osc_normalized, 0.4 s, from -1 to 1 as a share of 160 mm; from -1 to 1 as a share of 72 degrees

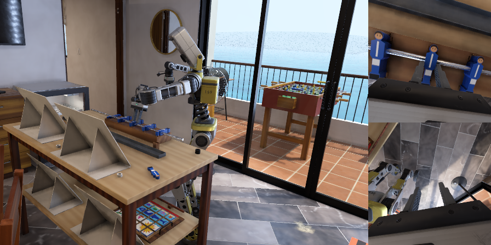R 299 -330 188, 0 0 -100, 51 -86 0, 46. L 379 240 82, 14 25 -96, 87 -49 0, 27. Base. Camera -208 1931 610, 15 -95 -29, -98 -17 5

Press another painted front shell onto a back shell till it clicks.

[0.000, 0.000, 0.000, 0.000, 0.000, 0.000, 0.17, -0.003, 0.000, -0.015, -0.004, 0.003, 0.000, 0.16, 0.000, 0.000, 0.000]
